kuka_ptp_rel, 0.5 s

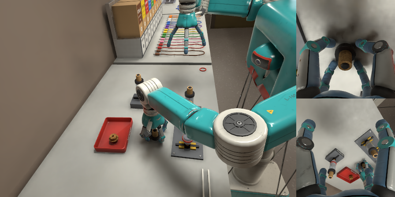R joints 93 29 -50 91 96 -114 -7, 417 -49 256, 0 0 -100, 0 100 0, 126, tips 0 -73 123, 72 0 123, 0 72 123, -72 0 123. L joints 69 48 -67 82 -99 86 89, 527 245 13, -1 0 -100, 74 67 0, 53, tips 0 33 123, 33 0 123, 0 -33 124, -33 0 124. Torso joints 457. Base. Camera 425 689 564, 19 -76 -63, -98 -16 -10

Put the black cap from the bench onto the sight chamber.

L: GRIP(18.8)
L: SET_thumb({thumb_x 0.0, thumb_y -18.7, thumb_z -4.3})
L: SET_index({index_x -22.1, index_y 0.0, index_z -6.2})
L: SET_middle({middle_x 0.0, middle_y 23.0, middle_z -6.2})
L: SET_ring({ring_x 23.3, ring_y 0.0, ring_z -6.3})
